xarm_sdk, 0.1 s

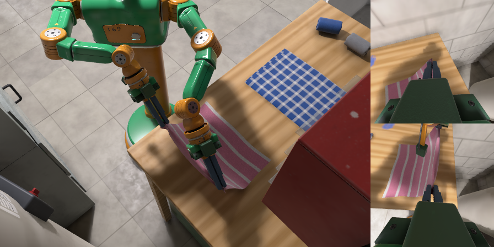R 430 152 1025, 47 46 -75, 70 -72 0, 6. L 619 326 1025, 67 42 -62, 53 -85 0, 2. Camera 919 276 1906, -48 -6 -87, -6 100 -3
right.set_servo_cartesian([430.1, 151.9, 1025.3, 180.0, -41.4, 44.3])
right.set_gripper_position(64)
left.set_servo_cartesian([618.6, 325.7, 1024.8, 179.7, -52.0, 32.4])
left.set_gripper_position(25)

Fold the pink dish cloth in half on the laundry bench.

right.set_servo_cartesian([434.6, 149.0, 1038.7, 179.9, -42.2, 44.5])
right.set_gripper_position(0)
left.set_servo_cartesian([622.9, 322.2, 1037.8, 180.1, -52.8, 30.8])
left.set_gripper_position(0)
